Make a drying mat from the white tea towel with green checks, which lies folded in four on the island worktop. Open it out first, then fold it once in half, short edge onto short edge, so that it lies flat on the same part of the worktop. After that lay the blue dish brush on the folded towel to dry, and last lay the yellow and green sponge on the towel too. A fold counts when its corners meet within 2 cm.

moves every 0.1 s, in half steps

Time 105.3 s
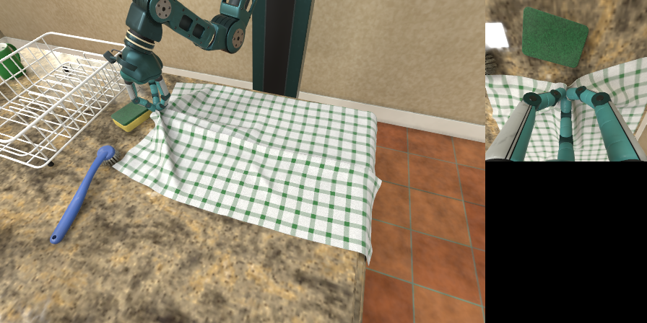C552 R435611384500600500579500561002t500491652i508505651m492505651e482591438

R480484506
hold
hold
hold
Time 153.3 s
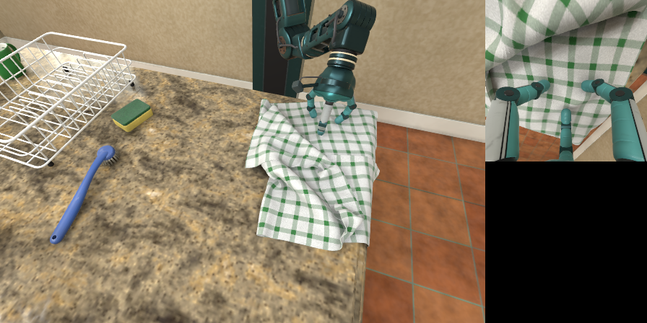C552 R549623377500600500539500592059t500462652i532518652m467519652e535602443

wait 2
Ri503502501
hold
R499492501499504499500t500503500i498499500m503498500
R500470503496508499500t500510498i488493497m512493497
R497444500491514498500t500519494i476486491m524486491
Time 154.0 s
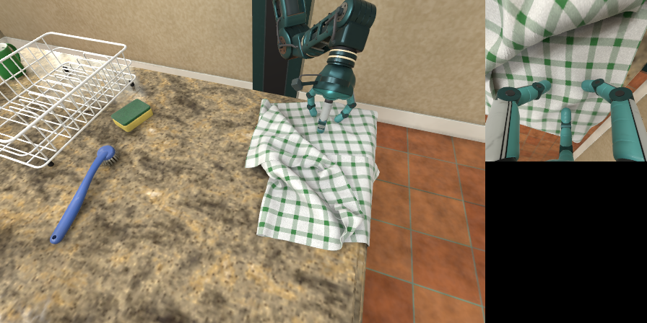C552 R549621377501600499542501591053t500465652i530517652m471517652e535602443

R496424499490520496500t500528488i466480481m534481481
R474426490491524498500t500498502i504502503m496502503
R444444472493528499500
R415468459497530500500m481511510
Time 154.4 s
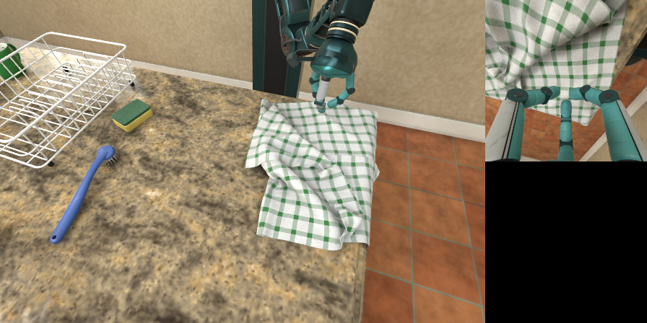C552 R544607374502600492556506583027t500475650i518510649m483510650e536598436

R400486451501530499500
R396496450504528501500
R395498449506526500500t500501499
R399498450507524501500t500500499
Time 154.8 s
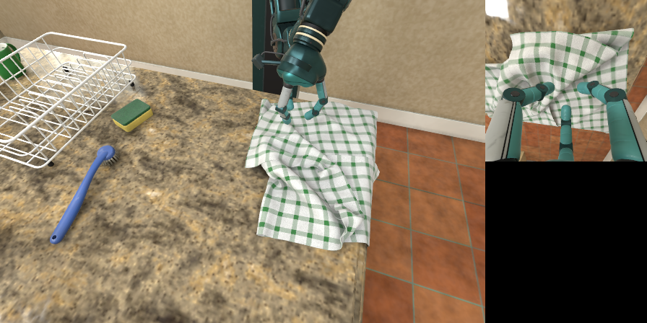C552 R523605364501600494571503570043t500470652i526515653m474515653e527593428

R400500449508524500500t500500501
R408510453507522501500t500499501
R416524455504520501500
R435534461503516503500
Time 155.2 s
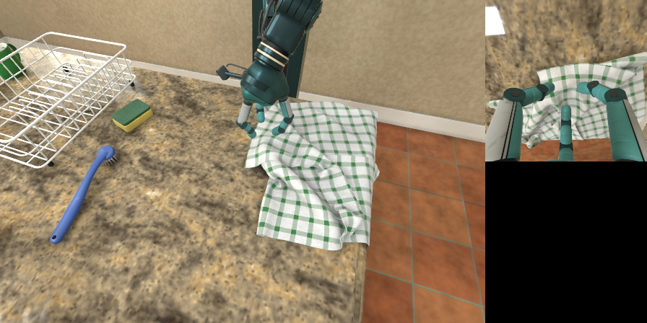C552 R504607354501600500581500558044t500470653i526515653m474515653e518586420

R454534471501512501500
R472526483499508501500
R488514492
hold
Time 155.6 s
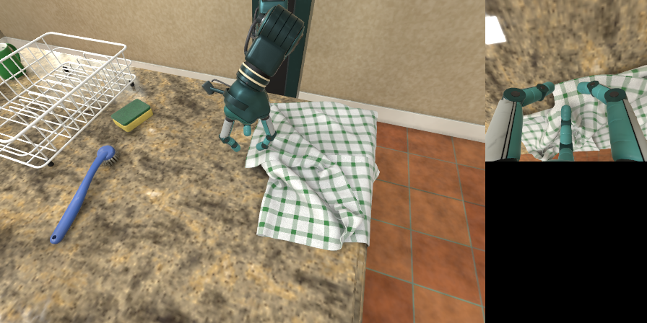C552 R497612350500600501585500553044t500470653i526515653m474515653e515584418

hold
hold
R484514499500500503500
R470528500503500506500
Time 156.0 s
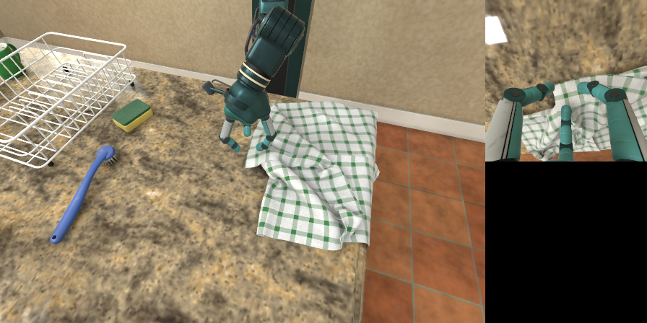C552 R496613350499600500585501553044t500470653i526515653m474515653e515584419

R463538501505500507500
R470538500502500507500
R483534501
R493526502
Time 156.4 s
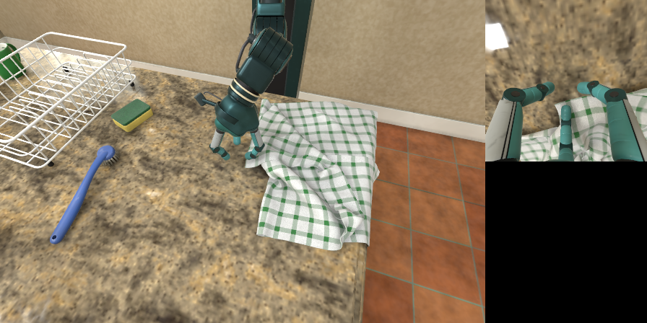C552 R490621350495600502585503553044t500470653i526515653m474515653e513586420

R488514508
R475506515
R467502521
R464502524
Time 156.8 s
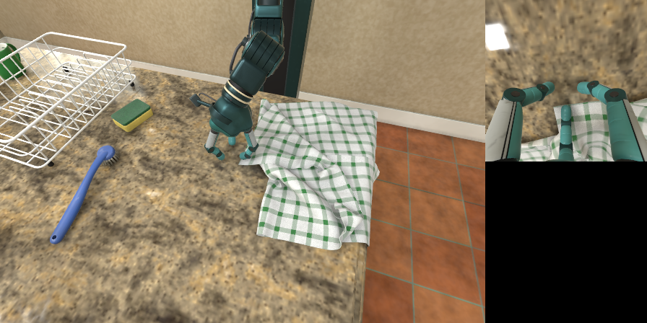C552 R486622353495600502585503553044t500470653i526515653m474515652e511588423

R467502521
R472500518
R485484510
R500466503
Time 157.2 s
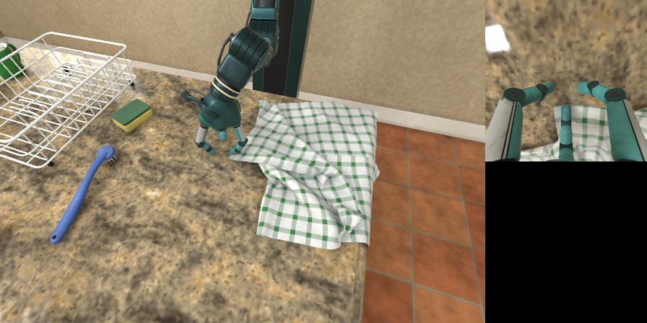C552 R481622356495600502585503553044t500470653i526515653m474515653e508590425

R525464496500500497500
R545474495498500496500
R556488495498500493500
R556498495
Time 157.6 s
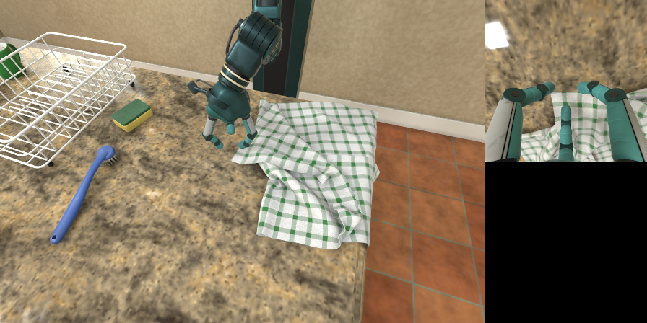C552 R487616356497600501585502553044t500470653i526515653m474515653e511589423

R539512496498500496500
R521524498
R507520498
hold
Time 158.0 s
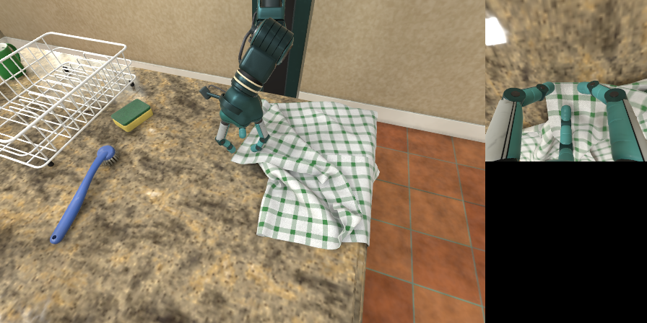C552 R494619355500600500585500553044t500470653i526515653m474515653e514590424

hold
hold
R508508497
R514516494
R513520495
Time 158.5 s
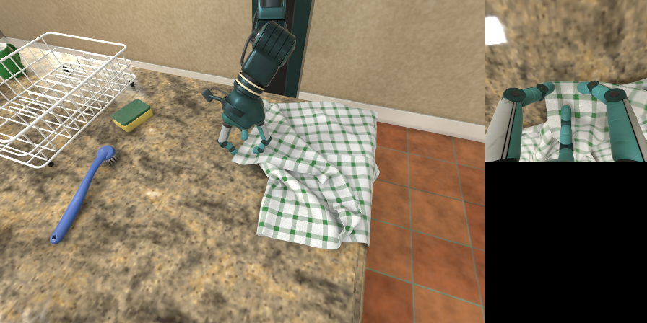C552 R496621354500600500585500553044t500470653i526515653m474515653e514590424

R506518497
R500512500
hold
hold
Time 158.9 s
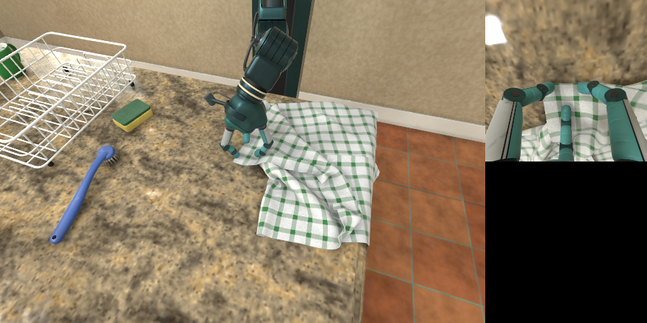C552 R496623354500600500585500553044t500470653i526515652m474515652e515590424

R500506500
Rt500503500i498499500m502499500
Rt500506500i496498500m504498500
hold
Rt500505500i496498500m504498500
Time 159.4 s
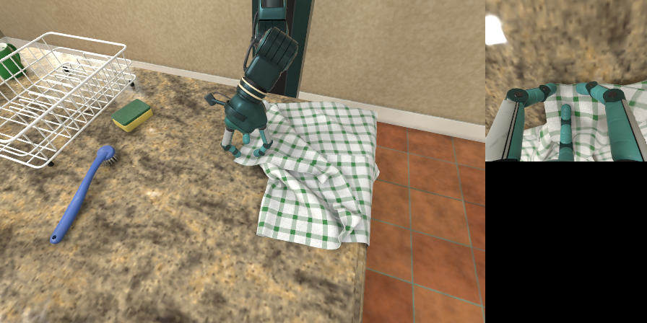C552 R496623354500600500585501553036t500475653i523513652m477513652e515590424

Rt500505500i496498500m504498500
Rt500505500i496498500m504498500
Rt500505500i496498500m504498500
Rt500505500i496498500m504498500
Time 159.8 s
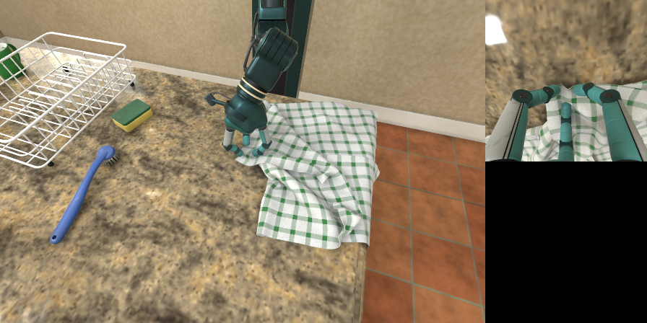C552 R496623354500600499585501553026t500480653i519511652m480511652e515590424

Rt500505500i496498500m504498500
Rt500505500i496498500m504498500
Rt500505500i496498500m504498500
Rt500505500i496498500m504498500
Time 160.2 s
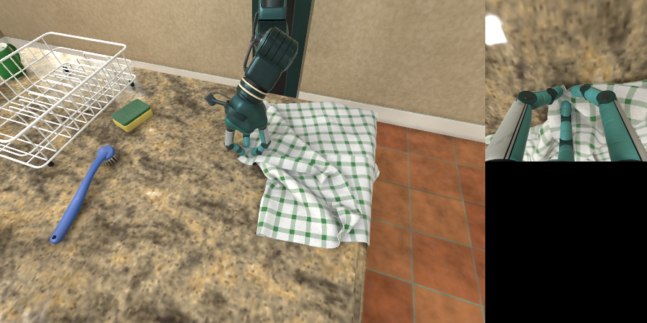C552 R496623354500600499585501553017t500486653i515508652m484509652e515590424

Rt500505500i496498500m504498500
Rt500505500i496498500m504497500
Rt500505500i496498500m504497500
Rt500505500i496497500m505497500
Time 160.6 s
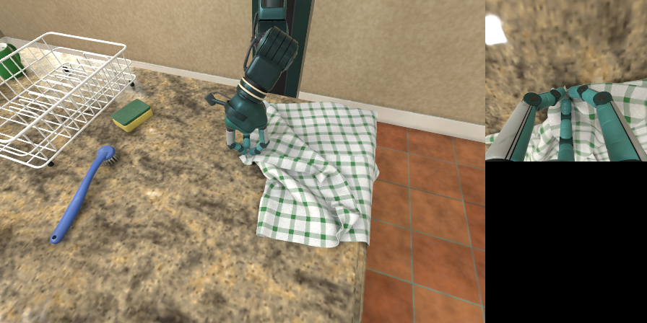C552 R496623354500600499585501553009t500491653i512507653m487508653e515590424

Rt500506500i495497500m505497500
Rt500507499i494497499m502499499
Rt500508496i490495495m510494495
Rt500520488i476486484m524486484
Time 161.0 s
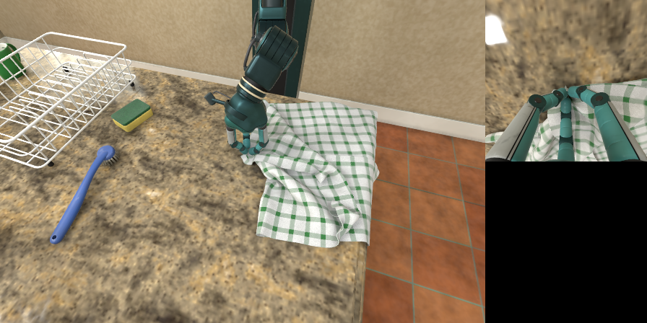C552 R496622354500600499585501553005t500494654i511506654m488507654e515590424

Rt500529480i465480471m533481473
Rt500531477i463479467m532481471
hold
Ri469482470
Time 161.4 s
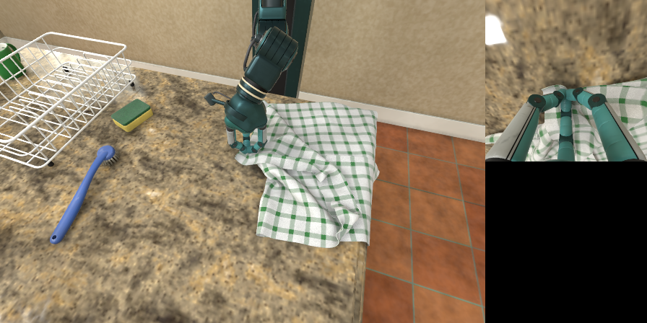C552 R496623354500600500585500553000t500495653i505503651m494503650e515590424

hold
hold
R507484504499494499500
R516460509494488500500
R526434513490484502500
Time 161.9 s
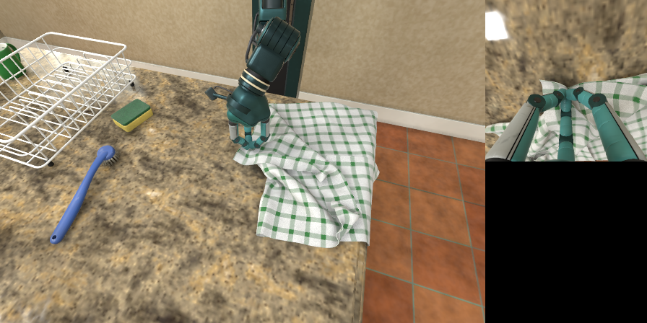C552 R498618355500600497582502557000t500495653i505503651m495503650e515591425

R529426516490482502500
R522446509
hold
R501500499500498500500
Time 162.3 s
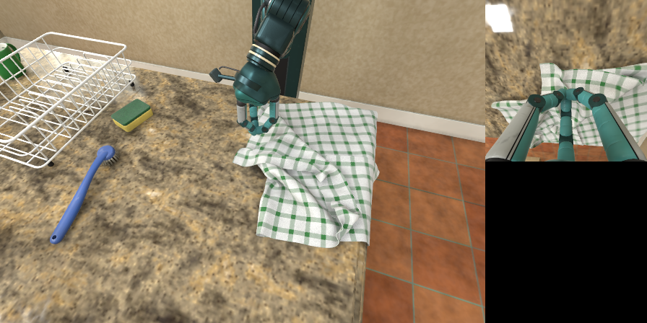C552 R502609356499600493578505562000t500495653i505503651m495503650e517591425

Rt500529477
hold
Rt500529478i469482471m530483473
Rt500517486i480489482m519489483
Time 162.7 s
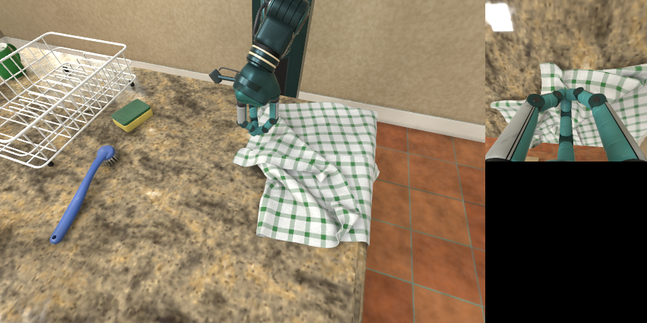C552 R502609356499600493578505563000t500495653i505503651m495503650e517591425

Rt500492496i504502496m496502497
Rt500475500i522513501m478513502
Rt500478501i524514503m476514504
Rt500480502i520511504m480511504
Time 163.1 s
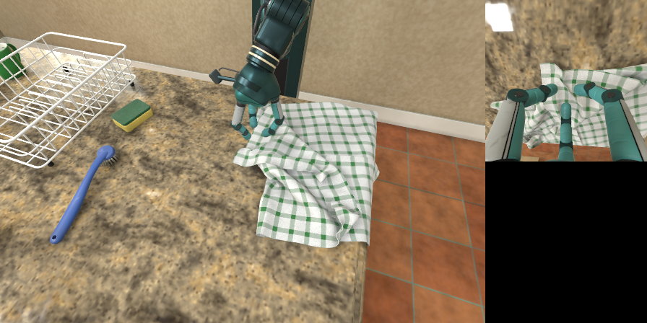C552 R502609356499600493578505563032t500475652i520512651m480512651e517591425

Rm491505501
Ri503501500
R499502499501502499500t500499500
R494514492504514498500
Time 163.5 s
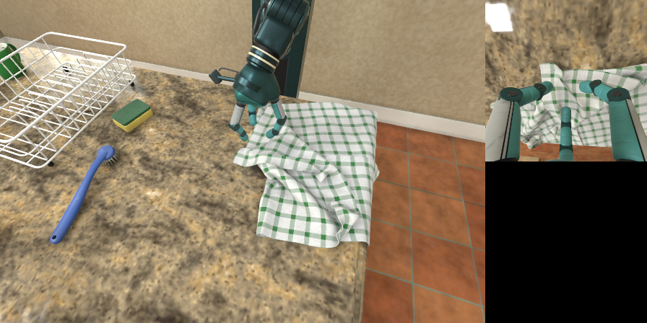C552 R502609356500600494578504562051t500467652i529517652m471517652e517591425

R490530485507526498500t500501500i499499500m501499500
R488542478507534498500
R486544476507534498500
R488540481506528500500
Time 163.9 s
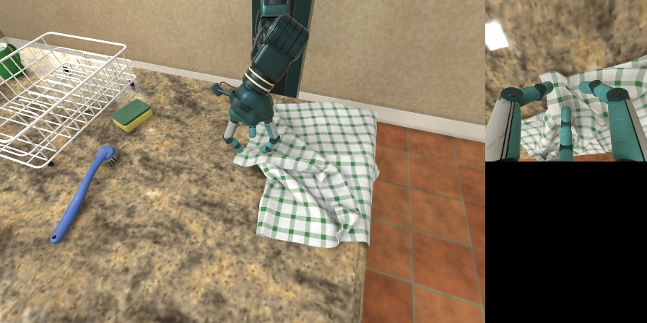C552 R499618352500600499590500543048t500468652i528516652m472516652e517587421

R492534488503520500500
R497530494
R499524499
R499514501500500500500
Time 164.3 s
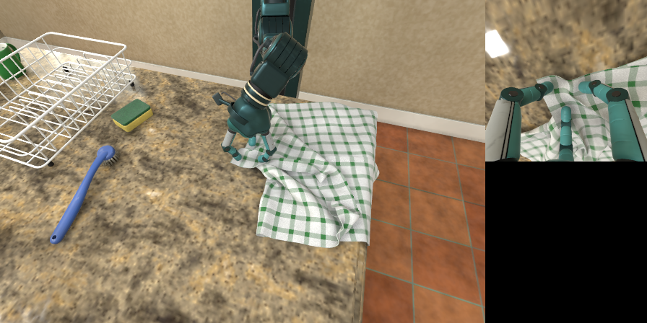C552 R499623351500600499593500537048t500468652i528516652m472516652e516586420

hold
R500506500
hold
Rt500502500i498499500m501499500
Rt500504500i496498500m503498500
Rt500504500
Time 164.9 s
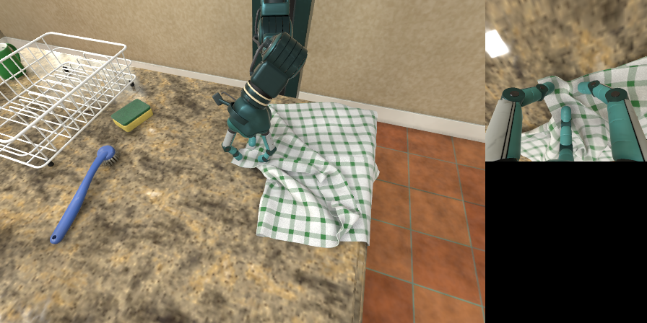C552 R499623351500600499593500537044t500470652i526515652m473515652e516586420

Rt500504500i496498500
Rt500504500i497498500m503498500
R499506501t500504501i497498501m503498501
Rt500504501i497498501
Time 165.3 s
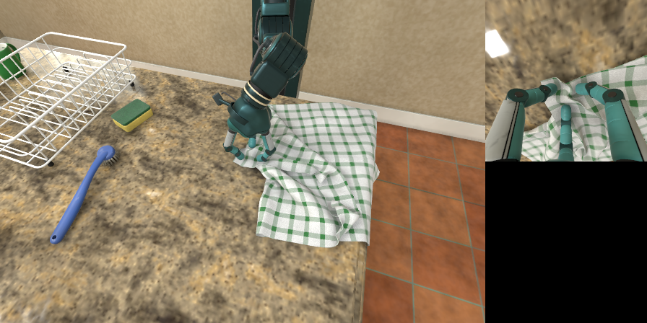C552 R499623351500600499593500537036t500475653i523513652m476514652e516586420

Rt500505500i496498500m503498500
Rt500506499i495497500m504498500
Rt500506499i495497500m504498500
Rt500505500m504498500
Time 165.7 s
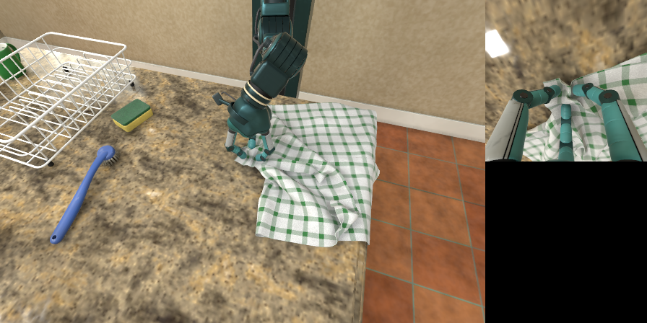C552 R499623351500600499593500537026t500482652i518510652m479512652e516586420

Rt500504500i496498500m504498500
Rt500504500i496497500m504498500
Rt500505500i496497500m504498500
Rt500505500i496497500m504498500
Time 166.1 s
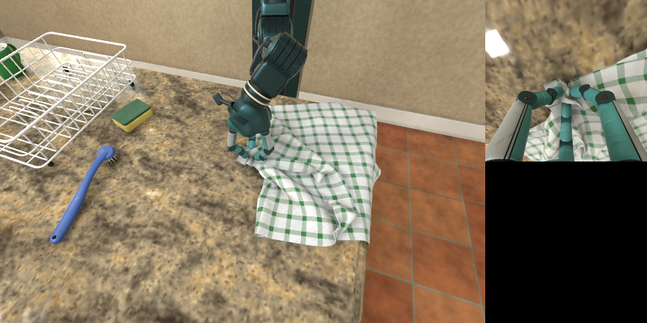C552 R499623351500600499593500537018t500487652i514508653m482511652e516586420

Rt500505500i495497500m504498500
Rt500505500m504498500
Rt500505500i495497500m504498500
Rt500506499i499500499m505497500
Rt500503499
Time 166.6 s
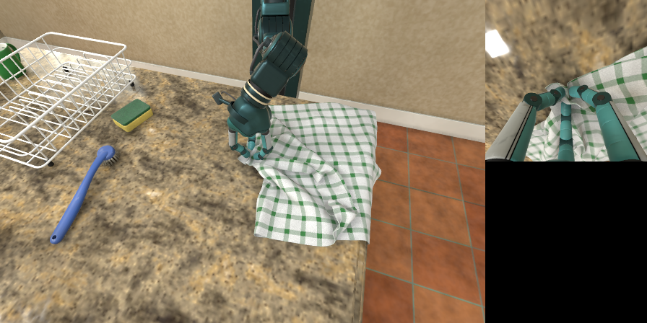C552 R499622351500600499593500537012t500491654i513507653m484509653e516586420

Rm506497500
Rt500508496i490494495m508495496
Rt500518489i476486485m521488486
Rt500527481i466480473m531482474
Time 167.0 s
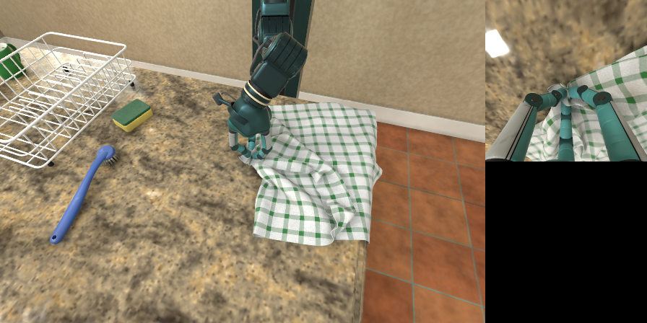C552 R499623351500600499593500537007t500493652i511506652m487508652e516586420

Rt500528480i465480470m533481472
hold
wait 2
R506484508499492501500
R512460517496482502500
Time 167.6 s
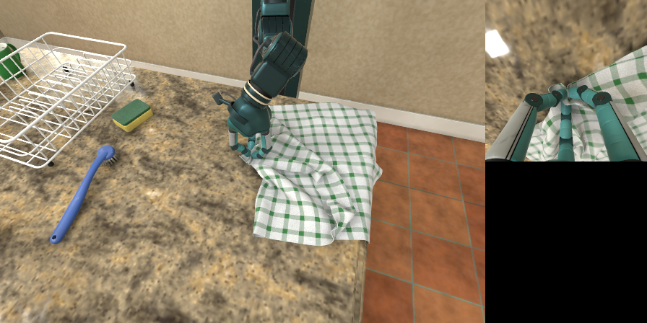C552 R499622351500600499592500538005t500494652i511506652m488507651e517586420

R519434523490476502500
R521426525490474502500
R515448519493482502500
hold
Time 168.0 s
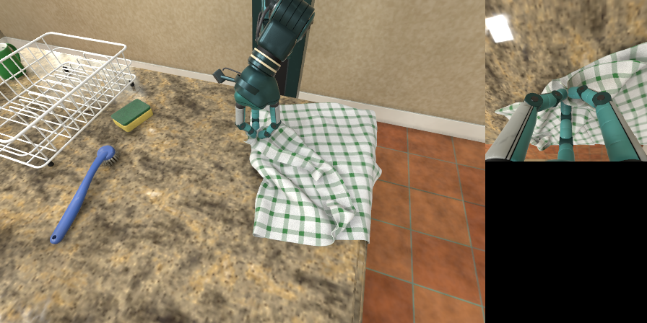C552 R502609355499600493585505552005t500494652i511506652m488507651e518589423

hold
hold
hold
hold
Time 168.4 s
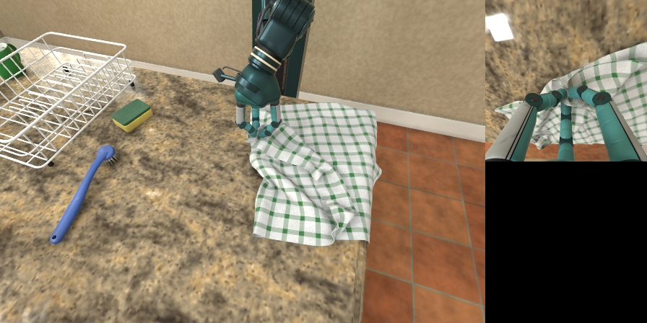C552 R502609355499600493585504553005t500494652i511506652m488507651e518590423

R513480509494494500500
R527462515489486500500
R540446521483480501500
R548438525482478502500
